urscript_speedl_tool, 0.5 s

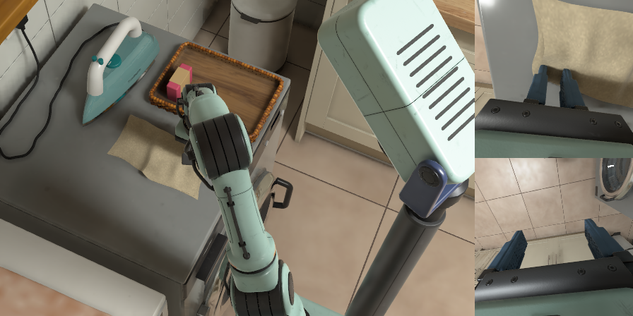R 511 1089 656, 0 100 0, -91 0 41, 94. L -16 1340 813, 0 100 0, -91 0 41, 24. Camera 1354, 5 85 52, 100 -5 0

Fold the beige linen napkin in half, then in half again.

speedl(in_tool([0.000, 0.000, 0.000, 0.00, 0.00, 0.00]), a=5) # right
rq_move(0) # right
speedl(in_tool([0.012, 0.064, -0.091, 0.02, -0.01, 0.00]), a=5) # left
rq_move(141) # left
